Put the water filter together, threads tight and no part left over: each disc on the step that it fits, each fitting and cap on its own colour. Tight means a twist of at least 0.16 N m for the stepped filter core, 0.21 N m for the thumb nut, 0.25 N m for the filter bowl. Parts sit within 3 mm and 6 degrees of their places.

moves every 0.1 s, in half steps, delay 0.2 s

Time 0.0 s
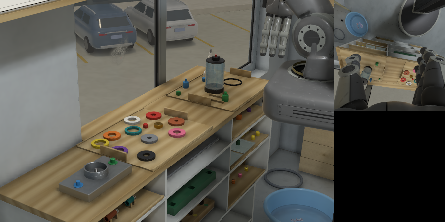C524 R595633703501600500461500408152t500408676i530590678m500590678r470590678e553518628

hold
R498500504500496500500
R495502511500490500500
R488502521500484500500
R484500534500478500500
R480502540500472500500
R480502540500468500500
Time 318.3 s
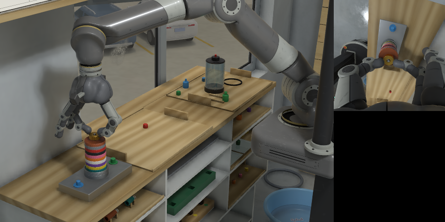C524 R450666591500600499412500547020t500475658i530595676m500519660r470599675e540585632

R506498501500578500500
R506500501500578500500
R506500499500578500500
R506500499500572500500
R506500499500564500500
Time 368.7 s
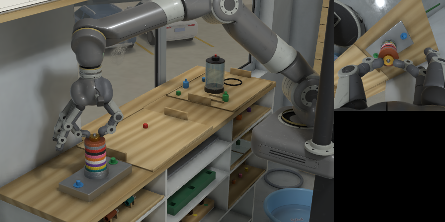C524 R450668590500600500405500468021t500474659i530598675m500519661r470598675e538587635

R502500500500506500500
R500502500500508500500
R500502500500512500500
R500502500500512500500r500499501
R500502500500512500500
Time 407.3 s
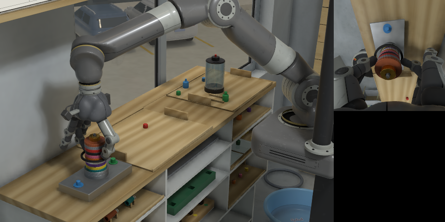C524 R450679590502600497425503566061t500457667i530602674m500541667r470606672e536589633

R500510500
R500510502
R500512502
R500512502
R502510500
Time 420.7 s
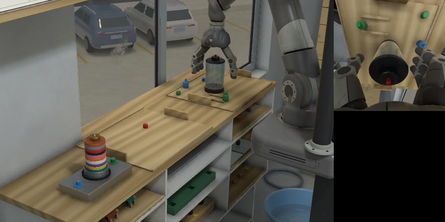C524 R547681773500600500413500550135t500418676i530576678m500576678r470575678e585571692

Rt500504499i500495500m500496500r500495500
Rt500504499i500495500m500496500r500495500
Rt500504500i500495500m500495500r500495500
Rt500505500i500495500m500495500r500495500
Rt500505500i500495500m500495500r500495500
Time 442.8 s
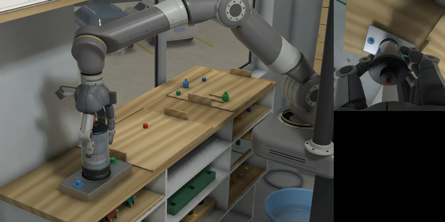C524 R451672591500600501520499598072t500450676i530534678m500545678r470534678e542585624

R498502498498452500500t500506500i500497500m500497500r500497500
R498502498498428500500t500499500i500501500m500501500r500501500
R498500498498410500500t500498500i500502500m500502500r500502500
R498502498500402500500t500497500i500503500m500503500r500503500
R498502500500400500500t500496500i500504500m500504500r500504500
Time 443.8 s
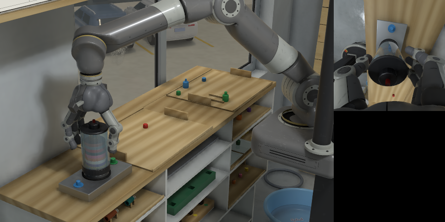C524 R450672590500600499404500527095t500439676i530554679m500557678r470557678e539587632

R500498498500402500500
R500498498500402500500
R500500498500402500500
R500500502500402500500
R502500500500402500500
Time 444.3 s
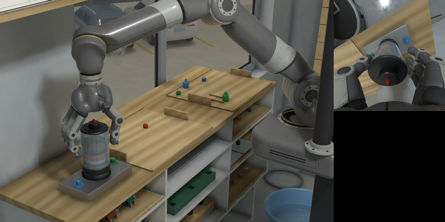C524 R450672589500600499417500445093t500441676i530557678m500557678r470557678e537588635

R502500500500402502500
R502500500500400502500e492506521
R502500500500402500500
R502500500500406500500
R500502500500422500500
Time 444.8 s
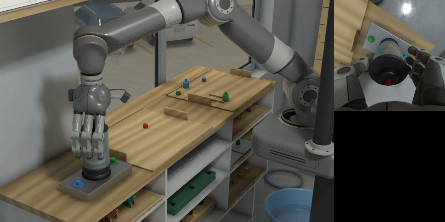C524 R451672589500600500498500400093t500441676i530557678m500557678r470557678e535589640

R502502500500444500500
R500500502500472500500
hold
hold
hold
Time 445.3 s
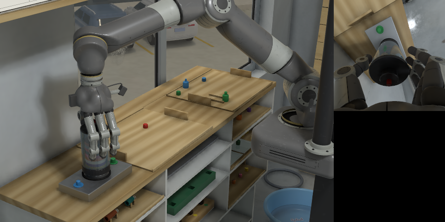C524 R452673589500600500550499413093t500441676i530557678m500557678r470557678e534590643

Rt500508500i500492500m500492500r500491500
Rt500512500i500488500m500488500r500488500
R500500500i500488500m500488500r500488500
Rt500501500i500500499m500499500r500499500
Rt500504500i500499500m500498500r500499500
Rt500509499i500498500m500496500r500497500
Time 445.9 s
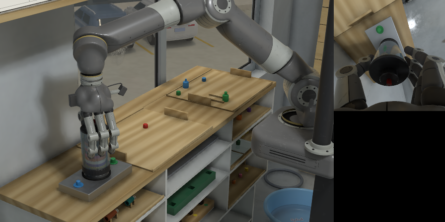C524 R452673589500600500549499413074t500449676i530546678m500547678r470546678e534591643

Rt500513498i500494499m500493499r500494499
hold
Rt500514498i500494499m500490499r500494499
Ri500495500m500489499r500495500
Rm500488499
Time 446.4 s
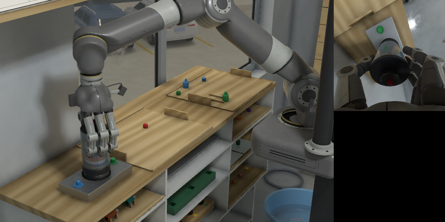C524 R451673590500600500549499413072t500452675i530542677m500548678r470541677e534591643

Ri500497500
Ri500498500
R504498498502506500500t500511499i500499500
R504498496502518500500m500489499r500501500
R504500496500534500500t500510499
R504500496500548500500i500500501m500490499
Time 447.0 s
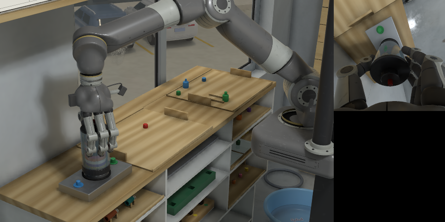C524 R451673590500600500548500412072t500452675i530539677m500548678r470538677e534591642

R504498496500560500500
R502498496500570500500
R502498496500574500500
R502498496500574500500
R502498498500574500500
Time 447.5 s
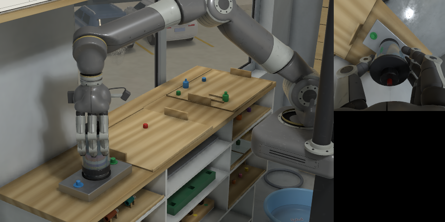C524 R451673590501600500500500400072t500452676i530540678m500547678r470539677e535589640

R502498496500574500500
R502498496500574500500
R502498496500574500500
R502498496500574500500
R500498498500574500500e503498494
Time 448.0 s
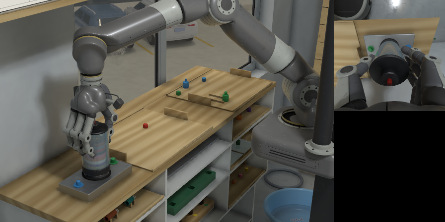C524 R451673590501600500434500424072t500452676i530540678m500547678r470539677e537588637

R500498498500574500500
R498498498500574500500
R498498498500576500500
R498498498500576500500
R498498498500574500500
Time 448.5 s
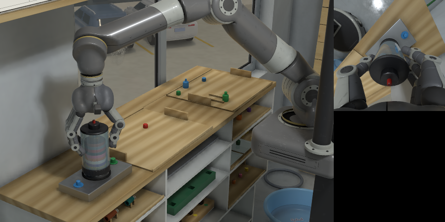C524 R450673590500600499401500486072t500452676i530540678m500547678r470539677e538587634

R498498498500574500500
R500498498500574500500
R500498498500574500500
R498498500500574500500
R498498500500574500500
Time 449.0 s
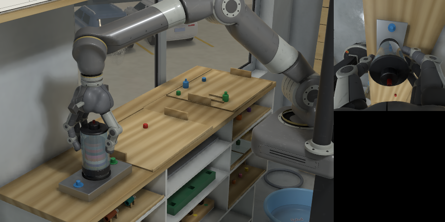C524 R451673591500600500416500555072t500452676i530539678m500547678r470539677e540586630

R500498502500574502500
R500498502500576502500
R500498502500572500500t500510499i500500499
R500498502498564500500
R500498502498552500500
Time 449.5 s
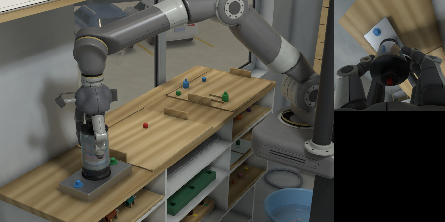C524 R451673591499600500473500596072t500452676i530540678m500548678r470539677e542585626

R500498504500540500500
R500498504500524500500t500511499i500499500r500499500
R500498504500510500500
hold
hold
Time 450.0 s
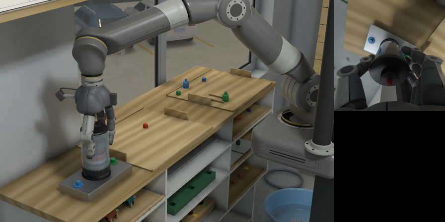C524 R451673591499600500519500598072t500452676i530540677m500547678r470538677e542585624

R500498504500478500500t500508499m500492499
R500498502500452500500t500503500m500497500
R500498502500428500500t500499500i500501500m500501500r500501500
R500498502500408500500t500498500i500502500m500502500r500503500
R500500502500400500500t500497500i500504500m500503500r500504500e491502527
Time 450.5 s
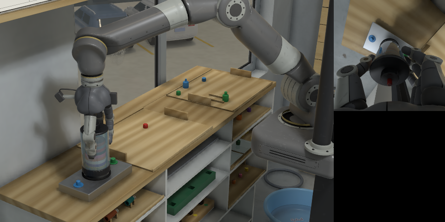C524 R451673591500600500503500600073t500452676i530540678m500548678r470538677e542585625

R500500500500400500500t500496500i500505500m500504500r500505500
R498500500500402500500t500489500i500515500m500510500r500516500
R500500500500402500500t500491500m500507500r500515501
R500500502500402500500t500495500m500504500
R500500502500402500500
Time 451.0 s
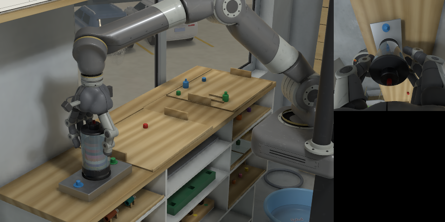C524 R451673591500600500421500562083t500446676i530546678m500553678r470545677e540586630

R500498502500402500500
R500498500500402500500
R500498500500402500500
R500500500500402498500
R502500500500402498500
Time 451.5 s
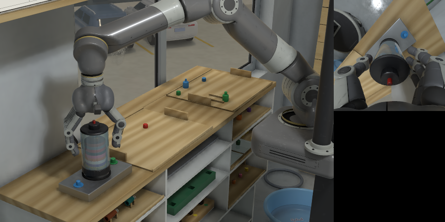C524 R451673590500600500404500471092t500441676i530556678m500557678r470556678e538587635

R500500500500402500500
R500500500500402500500
R500500500500402500500
R500500500500402500500
R500500500500406500500
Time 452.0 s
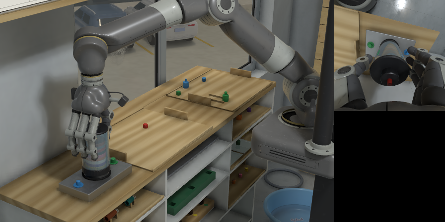C524 R451673590501600500470500405092t500441676i530556678m500557678r470556678e536589639

R500500502500424500500
R500500502500446500500
R500498500500472500500e495504509
hold
R500500500500500500500
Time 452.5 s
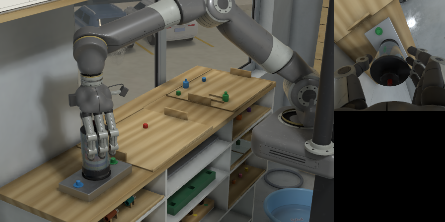C524 R452673590501600500546500411092t500441676i530556678m500557678r470556678e534590642

hold
Rt500504500i500495501m500496500r500496500
Rt500512500i500487501m500488500r500488500
hold
Rt500511500i500495500m500489500r500490500
Rt500504500i500496500m500501500
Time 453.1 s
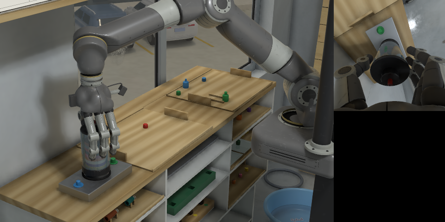C524 R452673590501600500549500413085t500445676i530551678m500553678r470552678e534590643

Ri500499500m500499500r500499500
Rt500507499i500496499m500495499r500498499
Rt500511498i500494499m500492499r500496499
Rt500512498m500491499
Rt500513498i500494499m500489499r500495499
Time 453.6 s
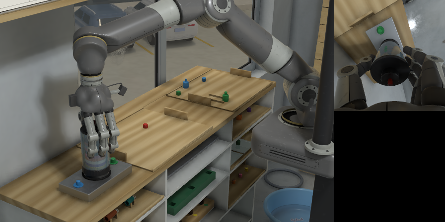C524 R452673590501600500549500413074t500452676i530543678m500549678r470543678e534590643

Rt500513498i500495499m500488499r500495500
Rr500496500
Rt500511499i500496500r500498500
R502498500500502500500t500510499i500497500m500489499r500499500
R502500498500512500500t500509499i500498500m500490499
R502500498500526500500
R502500498500542500500t500509499m500491499r500499500
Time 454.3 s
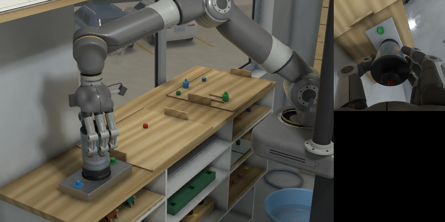C524 R452673590501600500549500413072t500453676i530539678m500548678r470539678e534590643

R502500498500554500500i500499500r500500499
R502500498500564500500r500500499
R502500498500572500500r500499500
R502500498500574500500t500510499i500498500
R502498498500574500500
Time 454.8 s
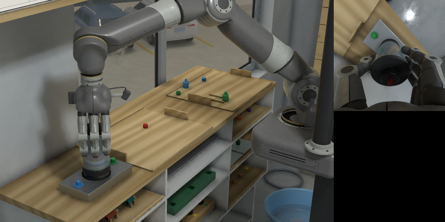C524 R452673590501600500507500400072t500452676i530539678m500548678r470539677e535589641

R500498498500574500500
R500500498500574500500
R500500500500574500500
R500500500500572500500
R500500498500572500500
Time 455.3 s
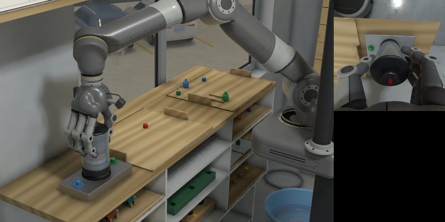C524 R451673590501600500439500420072t500452676i530539678m500548678r470539678e536588638

R500500500500574500500
R500502500500574500500e503498494
R500502500500574500500
R500500502500574500500t500509499
R500500502500572500500
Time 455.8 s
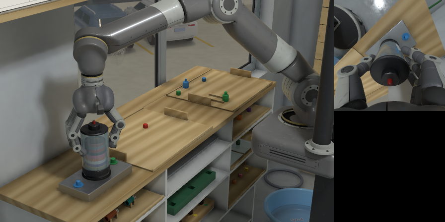C524 R451673590500600499402500480072t500452676i530539678m500548678r470539678e538587635

R500500502500572500500
R500500502500574500500
R500500502500574500500
R500500502500574500500
R500500502500574500500
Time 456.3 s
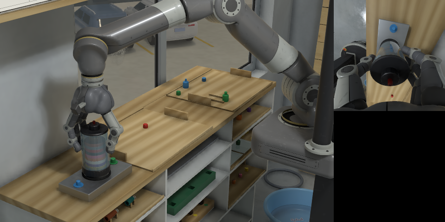C524 R451673590500600499413500549072t500452676i530539678m500548678r470539678e540586631

R502500502500574500500
R502500504500574500500
R502500504500572500500
R502500504500566498500
R502500504500558498500
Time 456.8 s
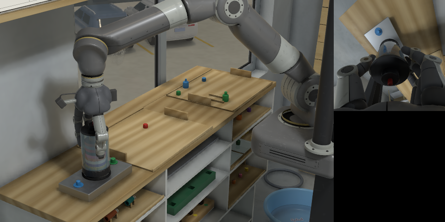C524 R451673591499600499467500594072t500452676i530539678m500548678r470539678e541585627

R502500504500546500500
R504500504500532500500
R504500504500518500500
hold
hold
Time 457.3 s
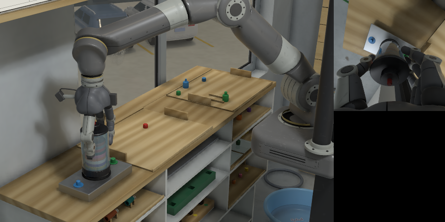C524 R451673591499600500517501599072t500452676i530538678m500548678r470539678e542585624

R502498502500500500500
hold
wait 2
R500498500500500500500
hold
hold
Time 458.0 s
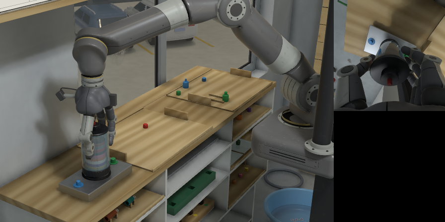C524 R451673591499600500521500598072t500452676i530538678m500548678r470539678e542585624

hold
R502500502500496500500m500492500
R502500502500476500500t500504500i500499500m500496500
R504500502500454498500t500499500i500501500m500501500r500501500
R504500502500428498500t500498500i500502500m500502500r500502500
R502500502500410500500t500497500i500503500m500503500r500504500
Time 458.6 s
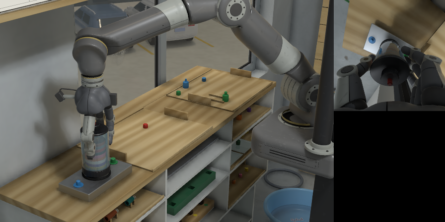C524 R451673591499600500508500600073t500452676i530539678m500548678r470539678e542585624

R502500502500402500500t500497500i500504500m500504500r500505500
R502500500500400500500t500492500i500514500m500508500r500513500
R500500500500400500500t500492500i500515500m500508500r500515500
R500500500500402500500m500504500
R500500500500402500500i500506500r500506500
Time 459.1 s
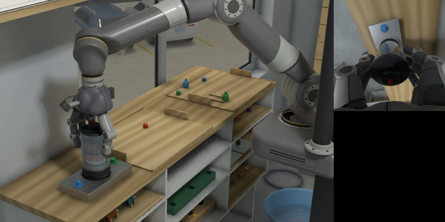C524 R451673590499600499428500569085t500446676i530548678m500555678r470547678e541585629

R500502502500402500500m500499500
R500502502500402500500
R500500500500402500500
R500498500502402500500
R500498500502402500500
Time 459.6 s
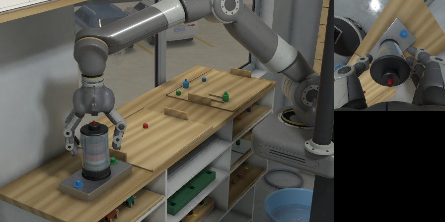C524 R451674590500600499402500480092t500441676i530556678m500557678r470556678e539586634

R498500500500402500500
R498500500500402498500
R500500500500402498500
R500500500500402500500
R500500502500402500500
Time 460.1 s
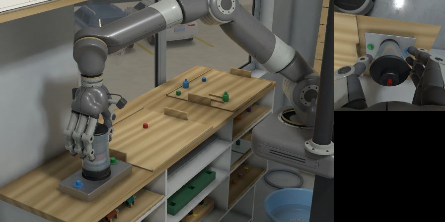C524 R451674590501600500461500408092t500441676i530556678m500557678r470556678e536588638

R502500502500406500500e492508519
R502500500500424500500
R500500500500446500500
R500500500500472500500
R500500500500492500500
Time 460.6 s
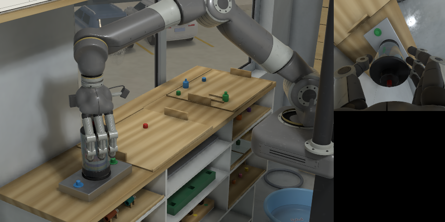C524 R452674590501600500542500409092t500441676i530556678m500557678r470556678e534590642

hold
hold
Rt500504500i500496500m500496500r500495500
Rt500512500i500488500m500488500r500488500
Rm500488500r500488500
Rt500511500i500490500m500490500r500495500
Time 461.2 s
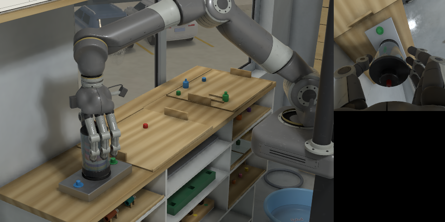C524 R452674590501600500549500413089t500443676i530555678m500555678r470554678e534590642

Rt500499500r500496500
Rt500503499i500499499m500498499r500499500
Rt500508499i500498500m500495500r500496500
Rt500514498i500497499m500494499r500495499
Rm500493499
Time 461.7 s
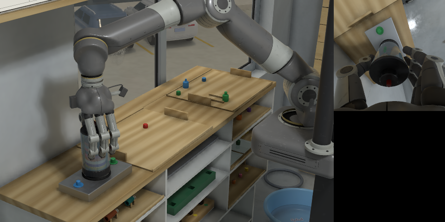C524 R452674590501600500549500413074t500450676i530543678m500547678r470544678e534590642

Rt500514498i500495499m500490499r500494499
Ri500495500m500488499
Rt500513498m500487499r500496500
Ri500498500
Rt500511499i500499500m500488499r500498500
R502498498500510500500t500510499i500501500m500490499r500499500
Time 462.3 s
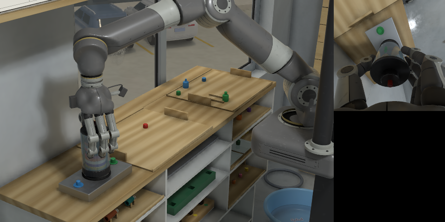C524 R452674590501600500549500413072t500453676i530538677m500548678r470539677e534590642

R502498498500524500500t500509499m500491499
R502498498500536502500m500490499
R502498496500548502500
R502498496500556500500
R500498498500562500500
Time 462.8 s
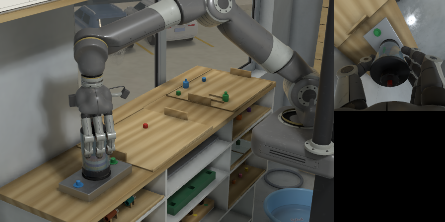C524 R452674590500600500529500404072t500452676i530539677m500548678r470539677e535590642

R500498496500564500500
R500498496500564500500
R500498498500566500500
R500498498500566500500t500511499i500499500
R500498498500564500500
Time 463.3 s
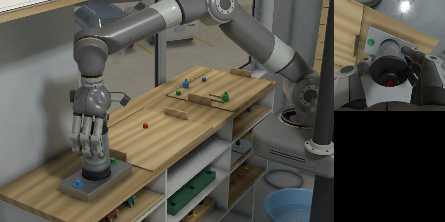C524 R451674590501600500470500405072t500452676i530539677m500547678r470539677e536589639

R500498500500564500500
R500498500500564500500
R500498500500566500500
R500498500500564500500e503498494
R500498500500564500500
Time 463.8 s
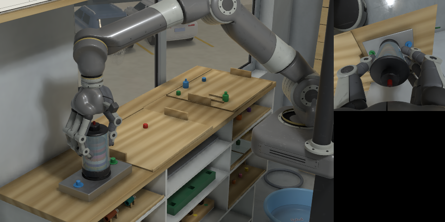C524 R451674590501600499420500440072t500452676i530538677m500548678r470539677e537587636

R500498500500564500500
R500498500500564500500
R500498500500562500500
R500498500500562500500t500509499
R500500500500564500500
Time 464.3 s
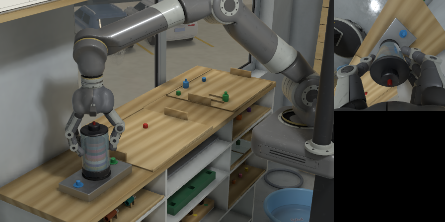C524 R451674590500600499400500499072t500452676i530538677m500548678r470539677e538587633

R500500502500564500500
R502498502500564500500
R502498502500564500500
R502500502500564500500
R502500502500564500500
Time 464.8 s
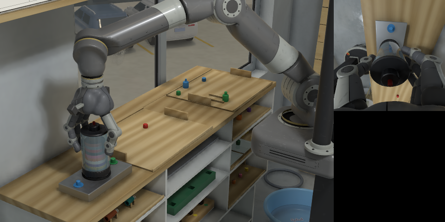C524 R451674590499600499418500558072t500452676i530538677m500548678r470539677e540586630

R502500502500564500500
R502500502500564500500
R502498502500564498500
R502498502500562498500
R502498502500558500500
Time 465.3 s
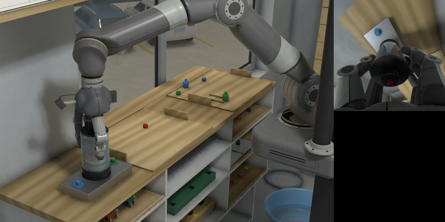C524 R451674591499600500474500596072t500452676i530538677m500548678r470539677e541586626

R504498502500552500500e504498498
R504500502500540500500
R502500502500528500500
R504500500500514500500
hold
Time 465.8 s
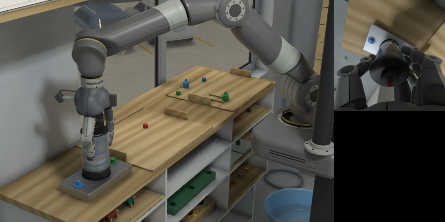C524 R451674591499600500515500599072t500452676i530538677m500548678r470539677e542586624

hold
R502498500500500500500
hold
hold
hold
R500500500500500500500
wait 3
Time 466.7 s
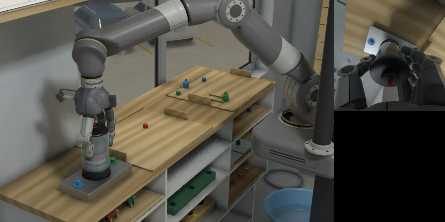C524 R451674591499600500520500598072t500452676i530538677m500548678r470539677e542586624

R502498500500496500500
R504498500500476500500t500504500m500495500r500499500
R504500502500454498500t500499500i500501500m500501500r500501500
R504500502500430498500t500498500i500502500m500502500r500502500
R504500502500410500500t500497500i500503500m500503500r500503500
R502500502500402500500t500496500i500504500m500504500r500505500
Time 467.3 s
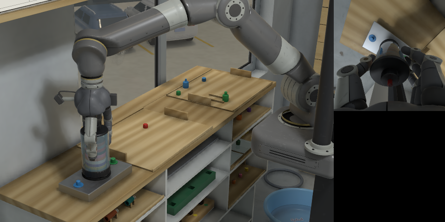C524 R451674591499600500495500600074t500451676i530539678m500549678r470539677e542586625

R500500500500400500500t500491500i500513500m500508500r500513500
R500500500500402498500i500515501m500508500r500515501
R502500500500402498500m500504500
R500500500500402500500i500506500
R500500502500400500500m500499500
